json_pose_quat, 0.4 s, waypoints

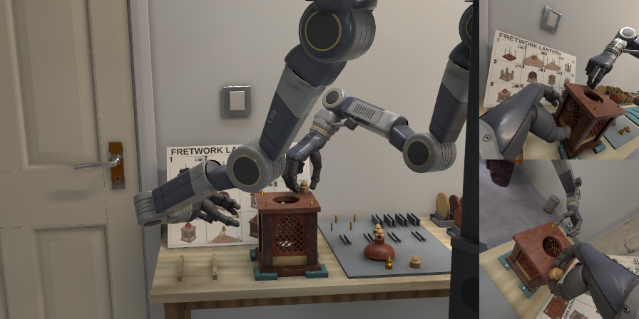R 486 -44 187, 0 0 -100, 16 99 0, 34, tips 15 22 124, 23 71 125, 6 71 125, -10 40 66, -21 39 59. L 502 165 144, -35 -80 -49, -84 51 -22, 51, tips 15 -14 125, 24 -80 126, 6 -80 126, -10 -40 66, -21 -39 59. Base. Camera -661 887 581, 82 -53 -21, -54 -84 -3
{"right": {"position": [0.486, -0.044, 0.187], "rotation": [0.002, 0.082, 0.997, -0.002], "gripper": 0.034, "thumb": [0.015, 0.022, 0.124], "index": [0.023, 0.071, 0.125], "middle": [0.006, 0.071, 0.125], "ring": [-0.010, 0.040, 0.066], "little": [-0.021, 0.039, 0.059]}, "left": {"position": [0.502, 0.165, 0.144], "rotation": [0.385, 0.376, -0.777, 0.326], "gripper": 0.051, "thumb": [0.015, -0.014, 0.125], "index": [0.024, -0.080, 0.126], "middle": [0.006, -0.080, 0.126], "ring": [-0.010, -0.040, 0.066], "little": [-0.021, -0.039, 0.059]}, "base": [0.000, 0.000, 0.000]}

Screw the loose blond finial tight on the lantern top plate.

{"right": {"position": [0.487, -0.044, 0.188], "rotation": [-0.001, -0.212, 0.977, -0.001], "thumb": [0.015, 0.022, 0.125], "little": [-0.021, 0.039, 0.060]}}
